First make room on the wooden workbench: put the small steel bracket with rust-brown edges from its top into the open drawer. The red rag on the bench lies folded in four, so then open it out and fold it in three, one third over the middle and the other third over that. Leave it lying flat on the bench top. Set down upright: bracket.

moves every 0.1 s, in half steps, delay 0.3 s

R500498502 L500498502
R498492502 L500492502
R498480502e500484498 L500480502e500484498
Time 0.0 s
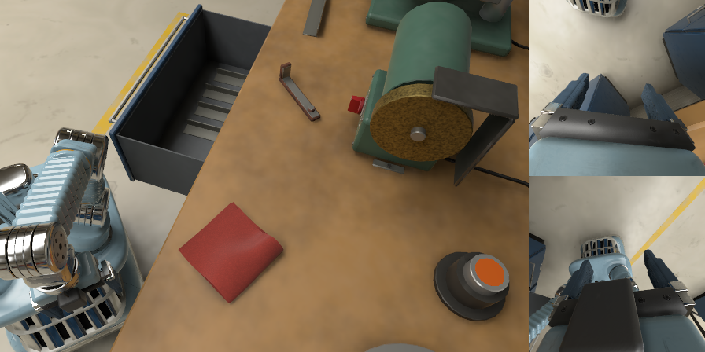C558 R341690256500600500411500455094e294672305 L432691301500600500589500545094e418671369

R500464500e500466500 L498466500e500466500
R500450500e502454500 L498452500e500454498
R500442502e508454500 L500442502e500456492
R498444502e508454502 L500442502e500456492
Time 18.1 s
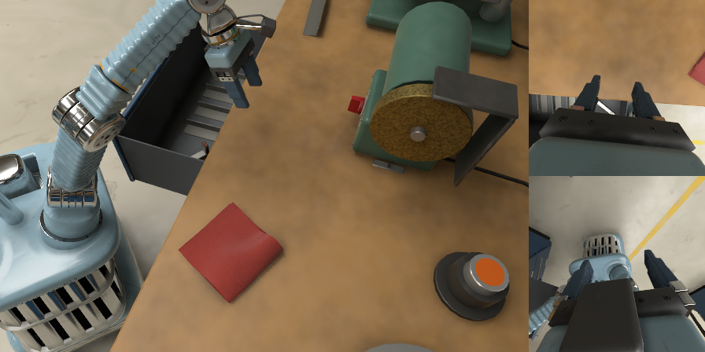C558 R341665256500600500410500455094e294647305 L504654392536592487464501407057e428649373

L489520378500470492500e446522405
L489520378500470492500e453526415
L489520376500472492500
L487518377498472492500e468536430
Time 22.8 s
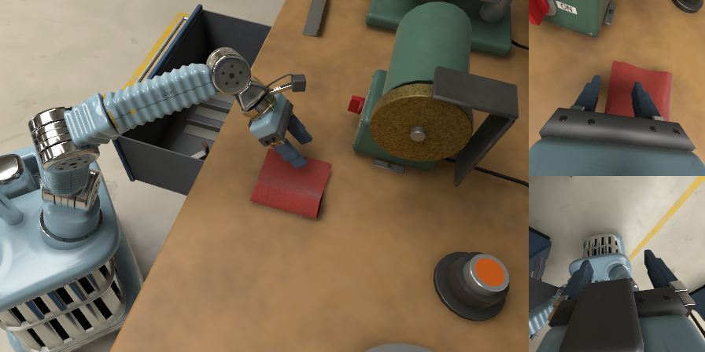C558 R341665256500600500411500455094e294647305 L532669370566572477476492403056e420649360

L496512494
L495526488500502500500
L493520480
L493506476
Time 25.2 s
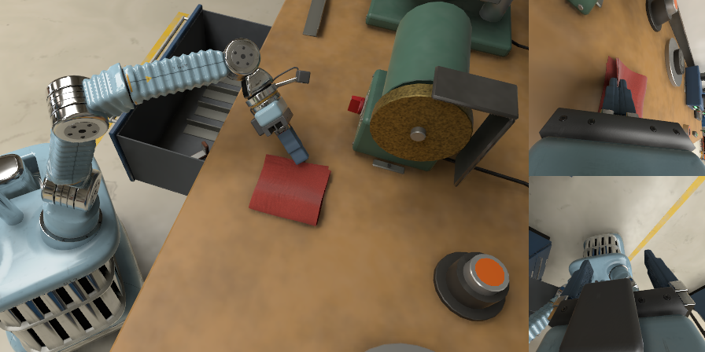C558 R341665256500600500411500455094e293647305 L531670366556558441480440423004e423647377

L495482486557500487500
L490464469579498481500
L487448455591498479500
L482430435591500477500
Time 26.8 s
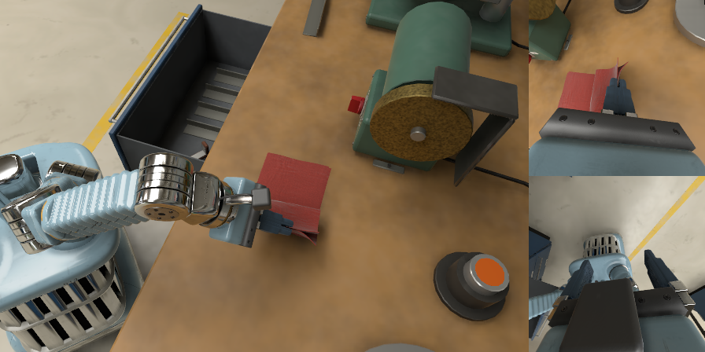C558 R341665255500600500411500455094e293647305 L519656319574566510477539411003e414663329

L490536473516500497500
L495518486
hold
L500500502500500500500
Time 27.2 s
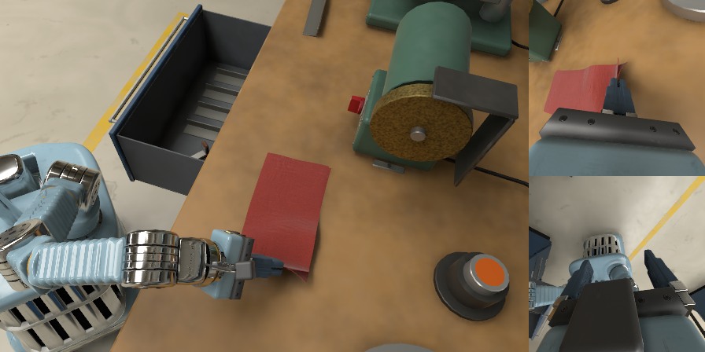C558 R341665255500600500411500455094e293647305 L516668308577561519479552418003e407673316

hold
hold
hold
L495500486494500500529
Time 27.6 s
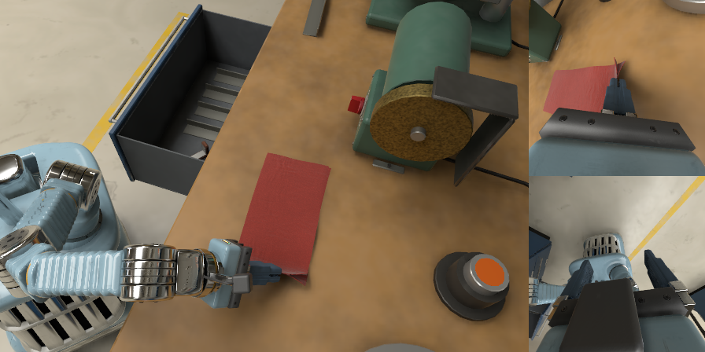C558 R341665256500600500410500455094e293647305 L516670307577560521479555419003e406676314

L492502474492500502531
L493498478492500502500
L498490492492500502518
L495472488484502499500
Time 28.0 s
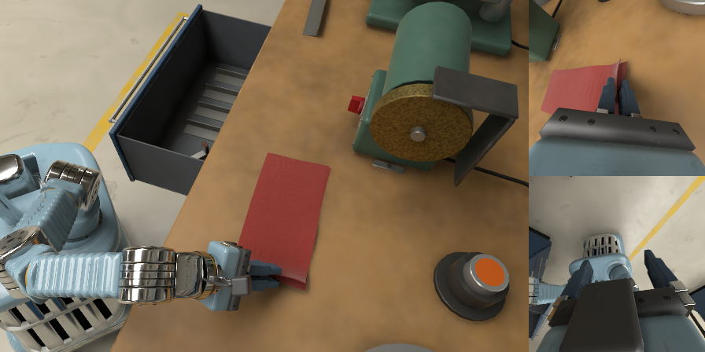C558 R341665255500600500410500455094e293647305 L515670305577561520479553418020e405676314

L495460490478500497511
L504468528470478498500
L517488579466454500511
L524500607466440500500
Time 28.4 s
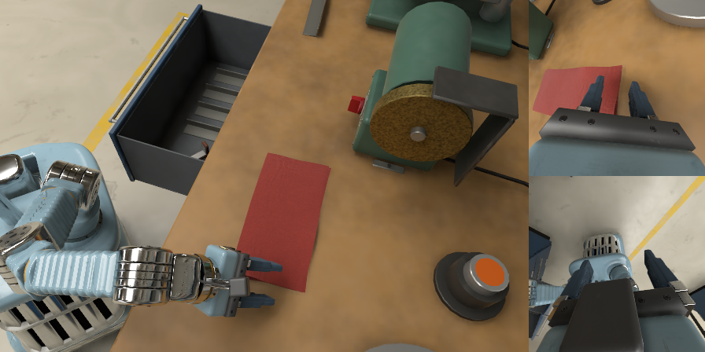C558 R341665256500600500411500455094e293647305 L514667301577563514478546414052e407675315

L523502611466438500511
L521502609466438500500
L520504607466440500507
L517514591470448500500
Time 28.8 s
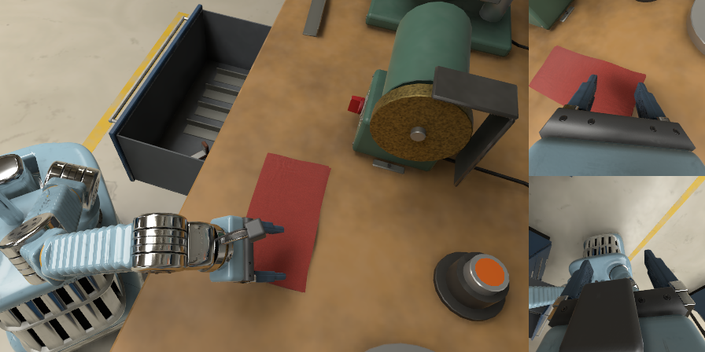C558 R341665256500600500411500455094e293647305 L518665316571566523508525403074e412673319

L512524567478460499500
L504538538488478501500
L499542514496492500500
L498528500
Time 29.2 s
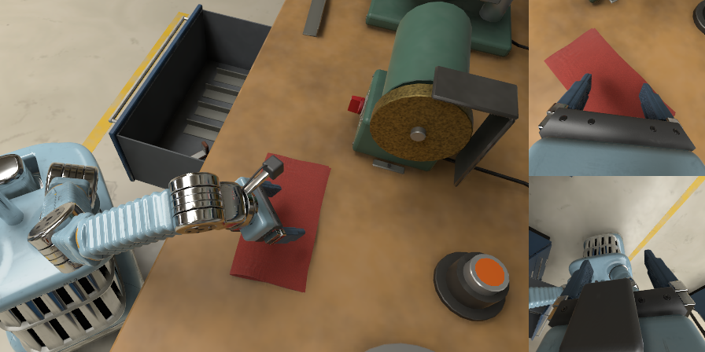C558 R341665256500600500410500455094e293647305 L522668336560573533546503411085e423672324

L498508500
hold
hold
L498502494502520502500
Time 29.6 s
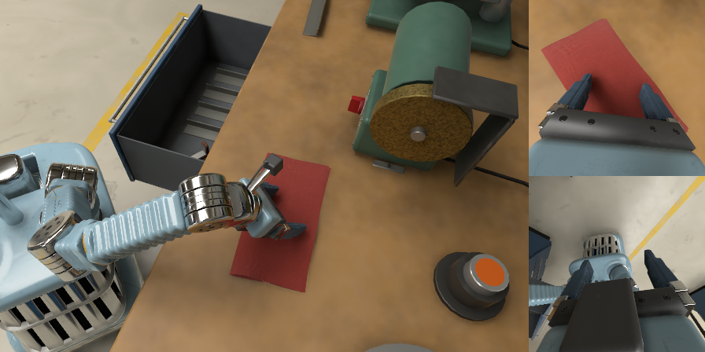C558 R341665255500600500411500455094e293647305 L522674339558574534552500414085e422675321

L495502488502538502500
L493502484500546502500
L493502484500548502500
L493502482500550502500
L491502483500550502500
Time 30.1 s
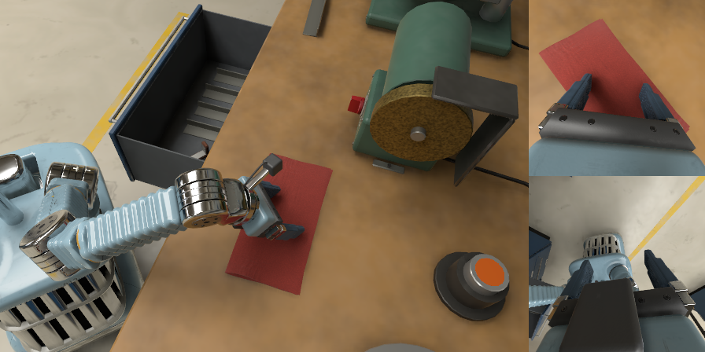C558 R341665256500600500411500455094e293647305 L522674338562574528541500409085e418673321

L491502483502550502500
L491502483502548502500
L489502483502548502500
L489502483500550502500
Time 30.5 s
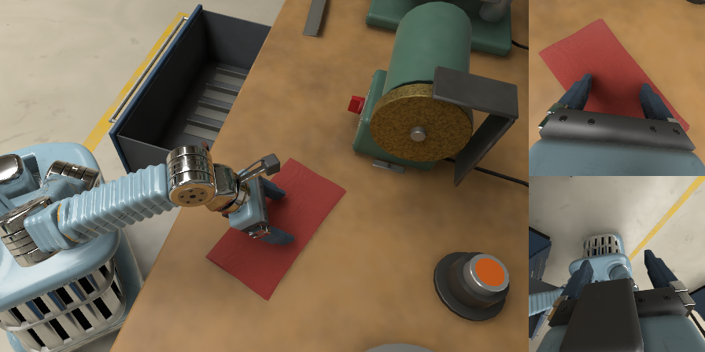C558 R341665256500600500410500455094e293647305 L521674335567574506509500400085e410665325

L489502483500550500500
L489502485502550500500
L487502483502550502500
L489502483502550502500
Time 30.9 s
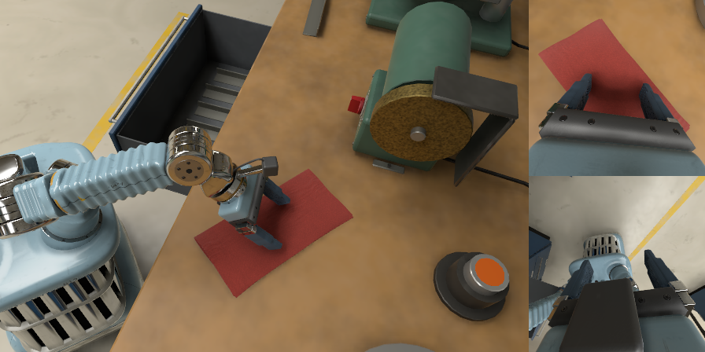C558 R341665256500600500411500455094e293647305 L519674331565574484476500403085e406657334

L489502483502550500500
L489502485502550500500
L485502485502550500500
L485502487502548500500
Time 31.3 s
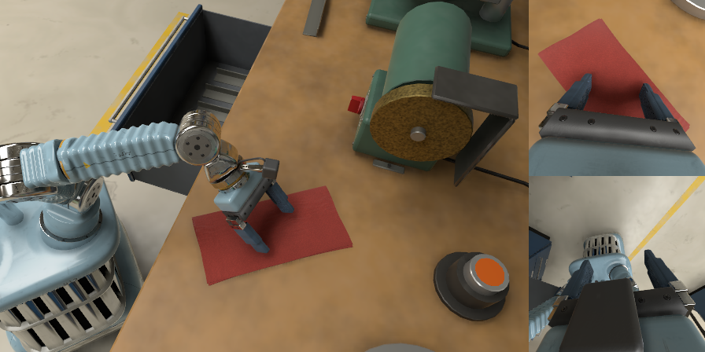C558 R341665256500600500411500455094e293647305 L517674328556574463445500416085e407650345

L487502487502548500500
L487504487502550500500
L485504487502550500500
L485502491502546500500
